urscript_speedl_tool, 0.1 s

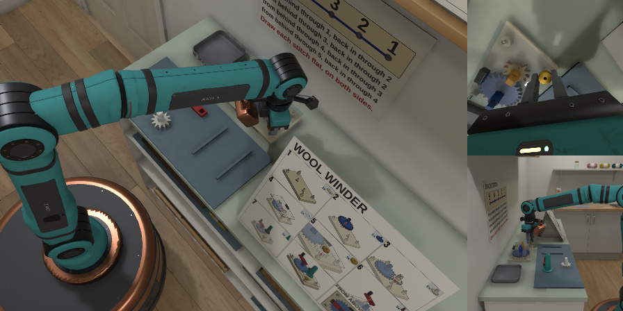R 146 946 561, 0 100 0, 12 0 -99, 25. Base. Camera 1001, 4 90 44, 100 -4 0

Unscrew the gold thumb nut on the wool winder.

speedl(in_tool([0.000, 0.000, 0.000, 0.00, 0.00, 0.00]), a=5)
rq_move(216)
set_base([0.000, 0.000, 0.00])
